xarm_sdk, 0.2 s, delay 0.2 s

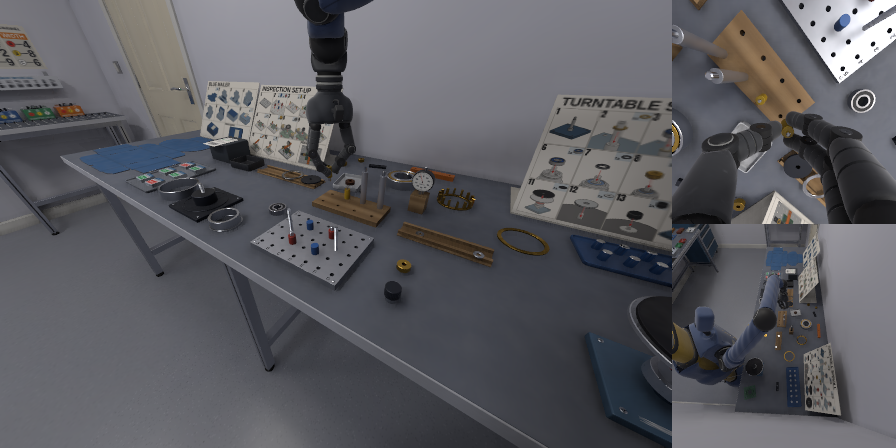R 729 -23 101, 0 0 -100, -17 99 0, 2, tips 0 -13 176, 15 12 178, -15 10 177. Base. Head -3 34. Camera 143 -8 314, 83 -4 -56, -5 -100 0
arm.set_servo_cartesian([728.7, -23.3, 101.4, 179.9, -0.1, -170.3])
arm.set_gripper_position(9)
arm.move_thumb(0.0, -13.4, 175.6)
arm.move_index(15.2, 11.5, 177.8)
arm.move_middle(-15.2, 10.0, 177.3)
base.move(0.0, 0.0, 0.0)
head.move(-3.0, 34.1)

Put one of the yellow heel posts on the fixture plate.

arm.set_servo_cartesian([682.2, 11.2, 105.8, 180.1, 0.0, -162.5])
arm.set_gripper_position(0)
arm.move_thumb(0.0, -8.7, 173.6)
arm.move_index(15.2, 6.6, 176.0)
arm.move_middle(-15.2, 7.6, 176.7)
